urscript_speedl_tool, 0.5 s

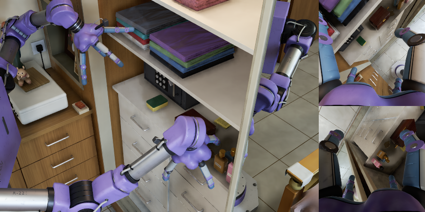R 113 945 889, 11 89 44, 83 -32 45, 195, tips 0 -110 179, 109 0 179, 0 109 179, -109 0 179. L -198 788 1306, 60 79 8, 46 -26 -85, 170, tips 0 95 179, 145 0 159, 0 -94 179, -146 0 158. Camera 1166, 0 62 78, 100 0 0

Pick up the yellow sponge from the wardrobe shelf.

speedl(in_tool([-0.093, -0.099, 0.041, -0.09, -0.09, 0.08]), a=5) # right
rq_move(0) # right
set_thumb([0.000, 0.000, 0.000]) # right
set_index([0.000, 0.000, 0.000]) # right
set_middle([0.000, 0.000, 0.000]) # right
set_ring([0.000, 0.000, 0.000]) # right
speedl(in_tool([-0.073, 0.153, 0.055, -0.66, -0.48, -0.22]), a=5) # left
rq_move(74) # left
set_thumb([0.000, -0.022, 0.000]) # left
set_index([0.000, 0.000, 0.000]) # left
set_middle([0.000, 0.036, 0.000]) # left
set_ring([0.000, 0.000, 0.000]) # left
